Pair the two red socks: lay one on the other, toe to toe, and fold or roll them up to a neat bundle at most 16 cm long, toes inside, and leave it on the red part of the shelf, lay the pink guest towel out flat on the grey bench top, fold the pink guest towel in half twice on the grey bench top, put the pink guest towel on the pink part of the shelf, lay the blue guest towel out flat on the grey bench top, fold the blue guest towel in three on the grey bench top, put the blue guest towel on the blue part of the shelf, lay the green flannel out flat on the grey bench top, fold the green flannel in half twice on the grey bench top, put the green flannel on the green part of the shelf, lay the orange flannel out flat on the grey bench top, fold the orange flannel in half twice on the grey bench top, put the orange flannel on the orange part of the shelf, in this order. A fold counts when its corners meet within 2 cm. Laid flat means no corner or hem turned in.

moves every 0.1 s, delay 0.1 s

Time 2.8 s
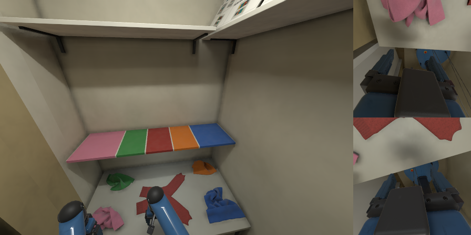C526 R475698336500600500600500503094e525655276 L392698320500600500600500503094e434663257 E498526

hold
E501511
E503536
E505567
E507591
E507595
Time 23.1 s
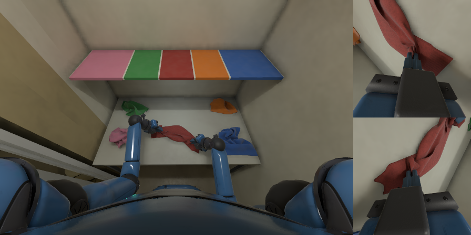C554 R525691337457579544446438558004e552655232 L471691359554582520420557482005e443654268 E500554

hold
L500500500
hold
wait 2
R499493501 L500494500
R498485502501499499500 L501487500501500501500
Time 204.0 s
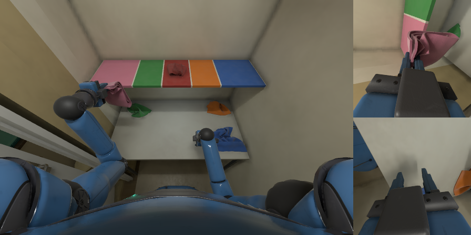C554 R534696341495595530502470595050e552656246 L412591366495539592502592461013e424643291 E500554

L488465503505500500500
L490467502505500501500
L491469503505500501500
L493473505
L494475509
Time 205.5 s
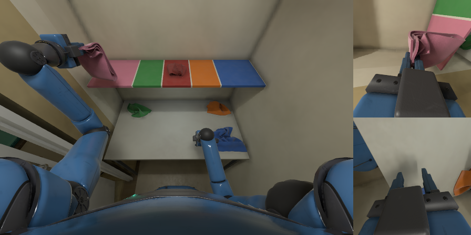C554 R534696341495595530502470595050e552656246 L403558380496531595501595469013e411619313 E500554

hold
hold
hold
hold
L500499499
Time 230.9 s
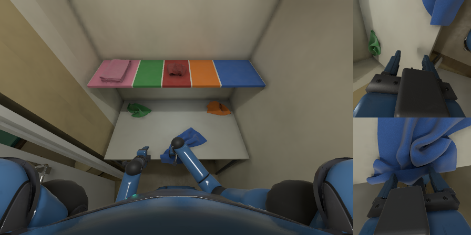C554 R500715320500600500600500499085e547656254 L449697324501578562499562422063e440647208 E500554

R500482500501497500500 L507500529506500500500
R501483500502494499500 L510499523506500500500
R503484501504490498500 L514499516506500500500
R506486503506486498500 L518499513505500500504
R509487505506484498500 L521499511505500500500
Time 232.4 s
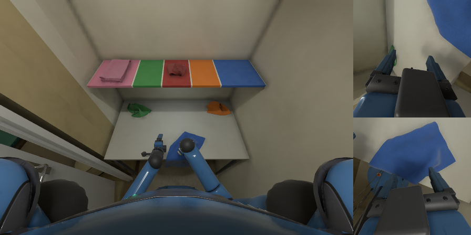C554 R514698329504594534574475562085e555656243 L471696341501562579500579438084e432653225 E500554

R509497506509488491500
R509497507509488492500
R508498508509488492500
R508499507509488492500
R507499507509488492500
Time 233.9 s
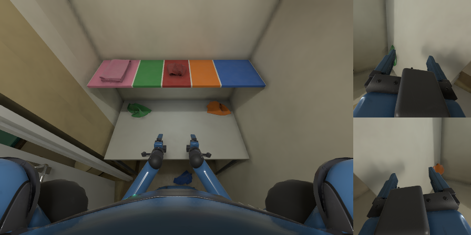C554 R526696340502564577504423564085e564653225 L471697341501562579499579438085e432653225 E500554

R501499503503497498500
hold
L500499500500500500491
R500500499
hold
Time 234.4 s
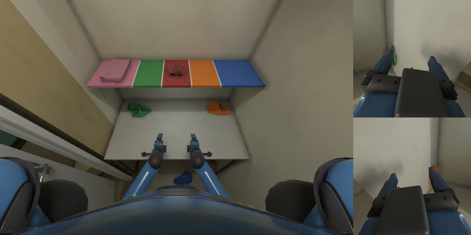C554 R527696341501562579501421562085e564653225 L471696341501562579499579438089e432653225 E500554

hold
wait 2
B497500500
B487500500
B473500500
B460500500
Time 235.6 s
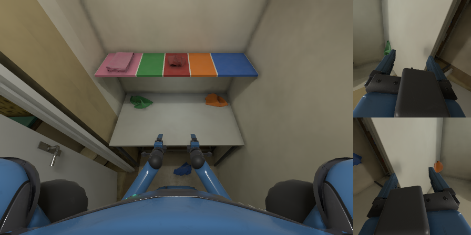C554 R527696341501562579501421562085e564653223 L471696342501561579499579439085e432653223 E500554

B451500500
B460500500
B473500500
B487500500
B511500500
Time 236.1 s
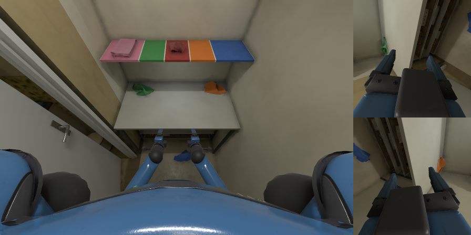C557 R527696341501562579501421562085e564652224 L472696342501562579499579438085e432652225 E500557

B520500500
B513500500
hold
hold
hold
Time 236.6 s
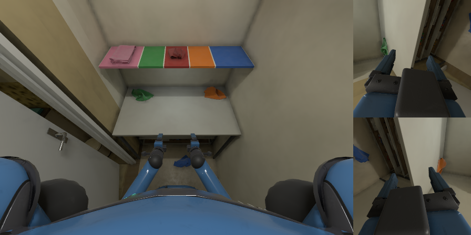C555 R526697340501562578501422562085e564653222 L471697340501562578499578438085e432653223 E500554

R500498496
hold
hold
hold
hold
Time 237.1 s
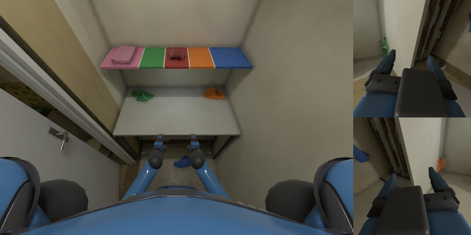C554 R527696341501562578501422562085e564653224 L471696341501562579499579438085e432653225 E500554

hold
hold
hold
hold
hold
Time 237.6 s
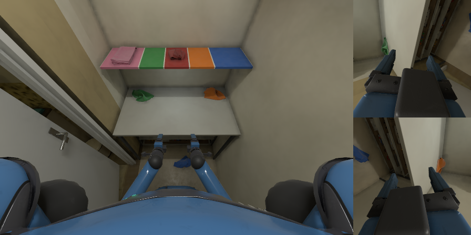C554 R527696341501562579501421562085e564653225 L471696342501561579499579439085e432653226 E500554

hold
E496500
E480498
E453494
E422490
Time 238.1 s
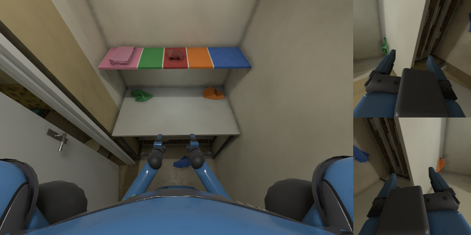C554 R522696342497562579498421562085e564653228 L466696340497562579502579439085e433653223 E497554

E392486
E367481
E349475
E339471
E341471
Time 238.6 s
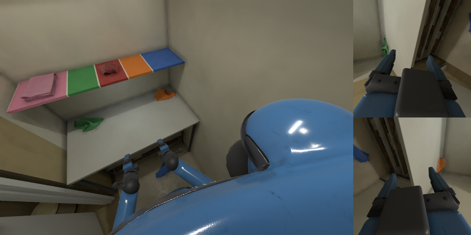C551 R454698333451562561462422549085e556654265 L410698299451562562538579451085e453654183 E461550

E352476
E371481
E397486
E429491
hold
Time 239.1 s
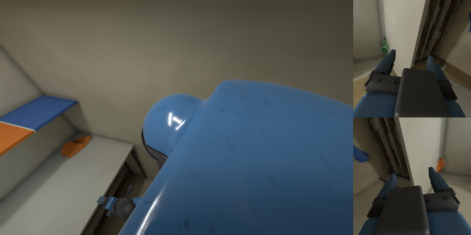C544 R398699278423562513439421511085e518656296 L388699223422562514561579490085e496656166 E419544

hold
hold
hold
hold
hold
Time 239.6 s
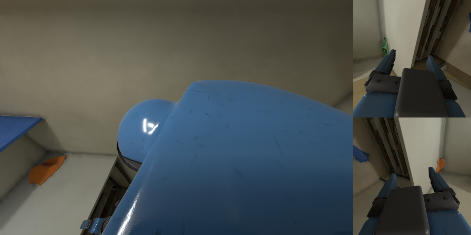C543 R394699269422562506438421505085e512656298 L389700213421561507561579495085e502656166 E414543

hold
E503500
E513499
E531498
E552497
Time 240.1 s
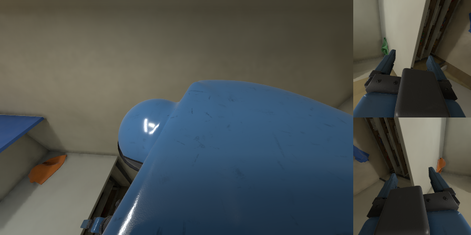C543 R395700271422562509439421507085e514656297 L389700216422562509561579493085e500656166 E416543

E575496
E597495
E617494
E635494
E651493
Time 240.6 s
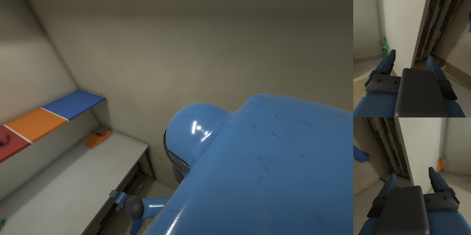C541 R424700313434562543448421534085e542656282 L393700267434562543552579466085e470656172 E442542

E678492
E693493
E705494
B500500500 E445503
B499498502
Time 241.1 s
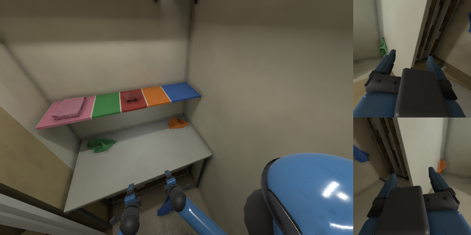C540 R507702339486563576487422562085e570657229 L453703328486563576513578438085e441657203 E488539

B500494505
R503490484 L503490485 B500493504
hold
hold
hold
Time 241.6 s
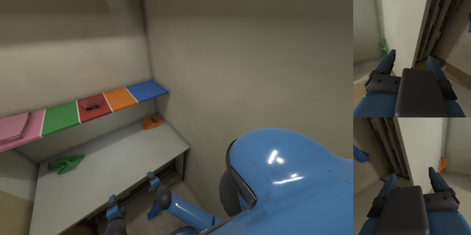C541 R460701331455563563465422552085e557656254 L414700300455563564535578448085e449656178 E465540

hold
B500499501
B500498501
B500497502
B500500500
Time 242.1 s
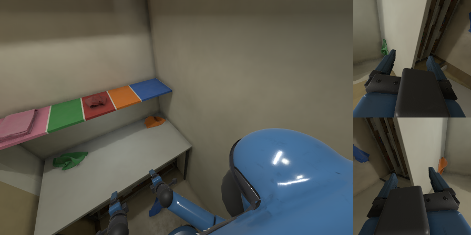C542 R461701332456563564466422553085e557656253 L415700301456563564534578447085e448656179 E465540

R499493484 L499496484 B500500500
B500499500
R500493485 L500496485 B500500500
hold
hold
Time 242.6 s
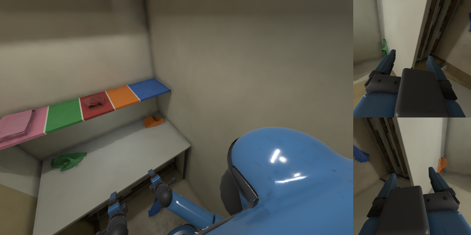C542 R460701332455563563465422552085e557656254 L414700300455563564535578448085e449656179 E465541

B501500500
B506500500
B515500500
B524500500
hold
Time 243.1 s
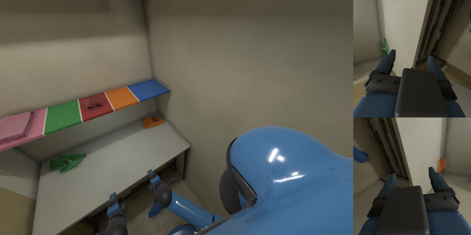C541 R458700332454563563464422551085e557657258 L413700299454562563536578449085e451657180 E463540

hold
hold
hold
hold
hold
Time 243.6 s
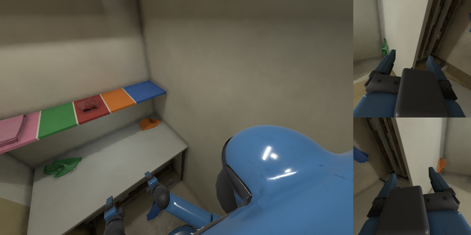C541 R456700332453562562463422550085e557657260 L412700298453562562537578450085e452657180 E462540

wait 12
B498500500
B495500500
L502496491 B494500500
B502500500
hold
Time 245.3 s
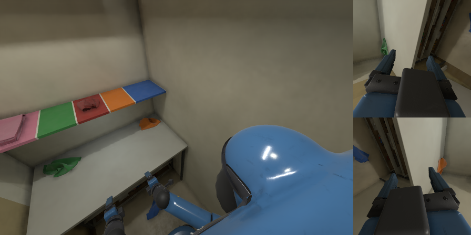C541 R456700331452563562462422550085e557657260 L412701297452563562538578450085e453656179 E462540

B499500500
hold
hold
hold
R503496490 L503497490
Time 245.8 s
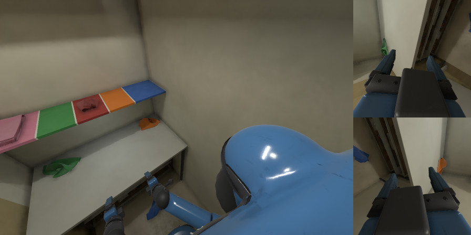C541 R456700331452563562462422550085e557657260 L412700297452562562538578450085e453657179 E462540

R503502490e500509500 L503503490e500509500
R502510490e500517500 L503510491e500517500
R502517492e500521500 L502518492e500522500
R502523496e500521500 L501524496e500521500
R500525502e500521500 L500524502e500521500
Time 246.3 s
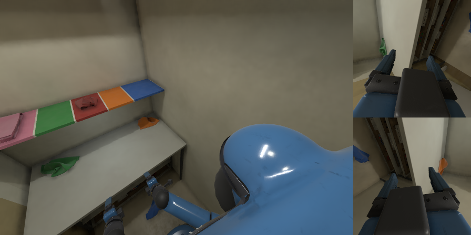C539 R454700334452561562462421548085e555658267 L410701300452561563538579452085e452658186 E461540

R499523505e500521500 L499521505e500521500
R499521503e500521500 L499521503e500521500
R500519499e500521500 L500520499e500521500
R501518497e500521500 L501518497e500521500
R501519498e500521500 L501519498e500521500
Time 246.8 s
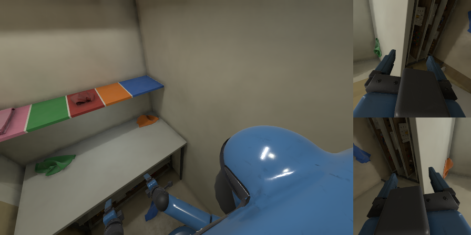C540 R454701333452562562462421549085e556658265 L410701298452562562538579451085e452658183 E461540

R500520500e500521500 L500520500e500521500
R499519501e500521500 L500519502e500521500
R499515501e501520500 L500515501e500521500
R500508500 L500508500
hold
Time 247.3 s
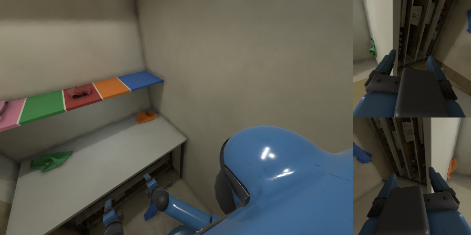C540 R454700333452562562462421549085e556657265 L411700298452562562538579451085e452657183 E461540

hold
hold
hold
hold
R500501500e500504500 L500501500e500504500
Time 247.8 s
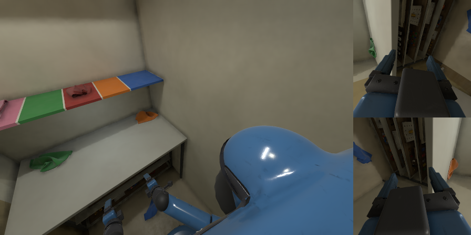C540 R454700333452562562462421549085e556657265 L410700299452562562538579452085e452657184 E461540

R500503500 L500504500
R500507500e500509500 L500507499e500509500
R500512500e500513500 L500511500e500513500
R500516500e501517500 L500516500e500518500
R500518500e500519500 L500519500e500519500
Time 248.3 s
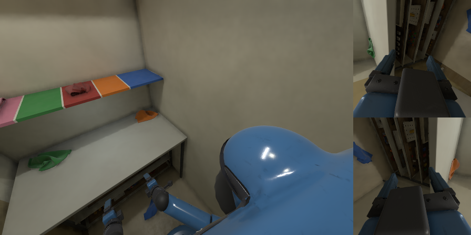C540 R454700333452562562462421549085e555658265 L410700299452562562538579451085e452658184 E461540

R500522500e500520500 L500522500e500521500
R500526500e500521500 L500525500e500521501
R500524500e500521500 L500524500e500521500
R500521500e500521500 L500521500e500521500
R500521500e500521500 L500521500e500521500
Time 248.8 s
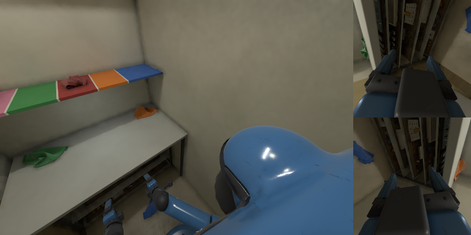C540 R454701333452562562462421549085e555658265 L410701299452562562538579452085e452658184 E461540

R500521499e500521500 L500521500e500521500
R500521500e500521500 L500521500e500521500
R500519500e500521500 L500519500e500521500
R500520500e500521500 L500520500e500521500
R500521500e500520500 L501521500e500521500
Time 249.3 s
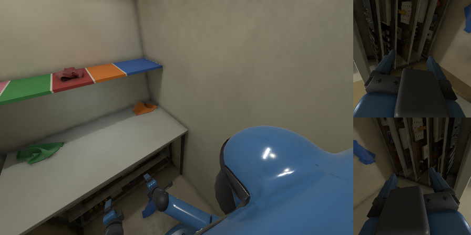C540 R454701333452562562462421549085e555658265 L410701299452562562538579452085e452658184 E461540

R500521500e500520500 L501521500e500520500
R500519500e500520500 L500519500e500520500
R500520500e500520500 L500520500e500520500
R500520500e501520500 L500520500e500520500
R500519500e501520500 L500519500e500520500
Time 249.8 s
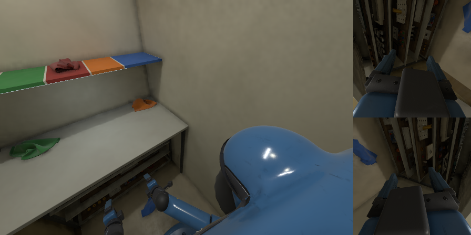C540 R454701333452562562462421549085e555658265 L410702299452562562538579451085e452658184 E461540

R500518500e501520500 L500518500e500520500
R501520499e501520500 L500520500e500520500
R501520500e501520500 L500520500e500520500
R500520500e500520500 L500520500e500520500
R499520500e500520500 L500520500e500520500
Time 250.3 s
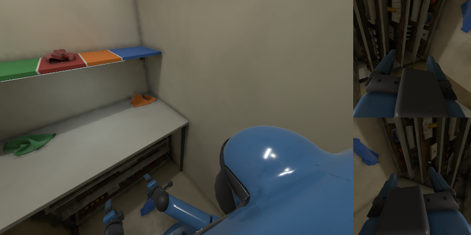C540 R454701333452562562462421549085e556658265 L410701299452562562538579452085e452658184 E461540

R500520500e500520500 L500520500e500520500
R500519500e500520500 L500519500e500520500
R500520500e500520500 L500519500e500520500
R500520500e500520500 L500520500e500520500
R500519500e500520500 L500519500e500520500
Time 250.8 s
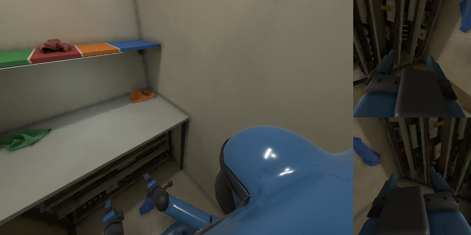C540 R454701333452562562462421549085e555658265 L410701299452562562538579452085e452658184 E461540

R500519500e500520500 L500520500e500520500
R500519500e500520500 L500519499e500520500
R500518500e500520500 L500518499e500520499
R500515500e501520500 L500515500e500520500
R500512500e501517500 L500511500e500517500
